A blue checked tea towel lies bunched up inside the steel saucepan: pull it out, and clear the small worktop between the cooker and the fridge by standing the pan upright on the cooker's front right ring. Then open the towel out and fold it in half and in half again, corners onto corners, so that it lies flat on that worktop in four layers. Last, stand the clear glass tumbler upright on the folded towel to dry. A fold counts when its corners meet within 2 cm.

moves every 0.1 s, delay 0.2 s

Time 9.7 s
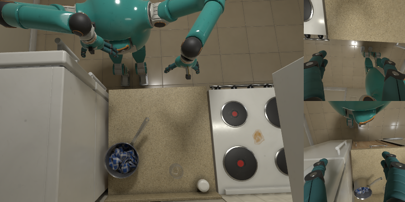C579 R439709344500600500600500503126t500425646i512574647m488574647e367662362 L533723330500600499400500496126t500575645i512426647m488426647e564680396

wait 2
L501500499
L502500498498501501500
L503499497497502501500
L504499496496503502500e503502504
L505498494495503502500e503502505
L506498493494504502500e505504505
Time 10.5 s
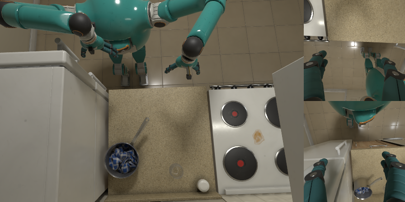C579 R439709344500600500600500503126t500425646i512574647m488574647e367662362 L534723329499600497400499498126t500575645i512426647m488426647e565681397

L508498491493505502500e507506505
L509498490492506503500e508507506
L510497489491506503500e508508507
L510497488490507502500e509509507
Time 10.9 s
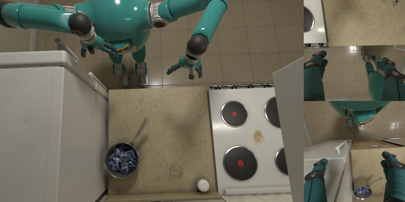C579 R438709344500600500600500503126t500425646i512574647m488574647e367662362 L536722325495599488400496504126t500575645i512426647m488426647e567683399

L510497486489508502500e510511506
L511496485488509502500e511512506
L512497483487510502500e511514505
L511496481485511501500e511515505
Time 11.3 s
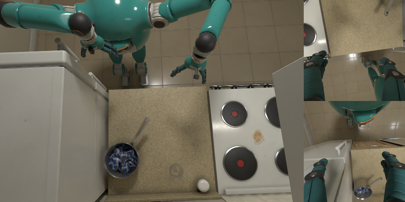C579 R438709344500600500600500503126t500425646i512574647m488574647e367662362 L541721320489596474402493516126t500575645i512426647m488426647e571687402

L511496480485511500500e512518503
L510495479484512500500e512518501
L509496477483512499500e511519500
L507495475482513498500e510520497
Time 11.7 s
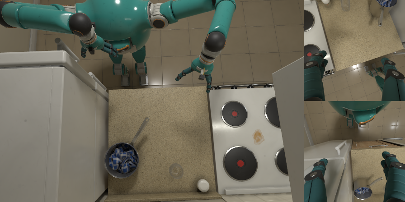C579 R439709344500600500600500503126t500425646i512574647m488574647e367662362 L545719311482588457406497533126t500575645i512426647m488426647e576694403

L504495474481514496500e510521493
L501492472480514495500e509520491
L497492471480515494500e508520488
L494493469479515493500e506520485
